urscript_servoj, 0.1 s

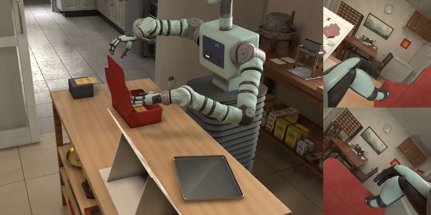R joints 93 39 -57 97 65 -107 107, 618 -39 319, 47 -2 -88, 88 -4 47, 39, tips 13 14 104, 18 66 106, 3 66 105. L joints 35 42 -15 100 61 -39 93, 623 177 200, 37 -90 -22, -92 -38 2, 40, tips 12 -13 104, 18 -66 105, 4 -66 105. Torso joints 246. Base. Camera 1242 1450 877, -45 -77 -46, -87 48 5
servoj([1.6194, 0.6757, -1.0014, 1.6939, 1.1269, -1.8606, 1.8638]) # right
rq_move(130) # right
set_thumb([0.013, 0.014, 0.104]) # right
set_index([0.018, 0.066, 0.106]) # right
set_middle([0.003, 0.066, 0.105]) # right
servoj([0.6117, 0.7381, -0.2543, 1.7515, 1.0612, -0.6746, 1.6290]) # left
rq_move(128) # left
set_thumb([0.012, -0.013, 0.104]) # left
set_index([0.018, -0.066, 0.105]) # left
set_middle([0.004, -0.066, 0.105]) # left
set_torso([0.246])
set_base([0.000, 0.000, 0.0000])

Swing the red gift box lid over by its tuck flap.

servoj([1.6175, 0.6733, -1.0031, 1.6874, 1.1199, -1.8525, 1.8589]) # right
rq_move(129) # right
set_thumb([0.013, 0.013, 0.105]) # right
set_index([0.018, 0.065, 0.106]) # right
set_middle([0.003, 0.065, 0.105]) # right
servoj([0.6133, 0.7348, -0.2544, 1.7524, 1.0563, -0.6775, 1.6324]) # left
rq_move(129) # left
set_thumb([0.012, -0.013, 0.105]) # left
set_base([0.000, 0.000, 0.0001])
